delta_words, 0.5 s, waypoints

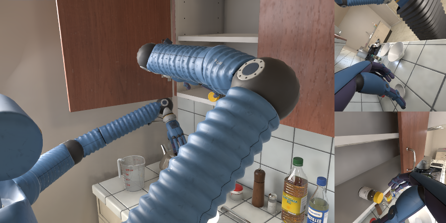R 119 214 1041, 39 63 67, 86 0 -50, 98, tips 15 -15 141, 23 98 142, 6 99 142, -10 96 137. L 31 577 1309, 17 98 2, -34 4 94, 61, tips 15 -4 143, 23 -79 142, 6 -79 142, -11 -80 137. Camera 783, -1 27 96, 100 3 0

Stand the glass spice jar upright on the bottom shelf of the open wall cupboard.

R right 38 away 36 tipnear 15 cw 3 tipleft 9 close 28t500514501i500485500m500484500r500488500 L right 0 tipaway 0 close 1t500500500i500500500m500500500r500501500
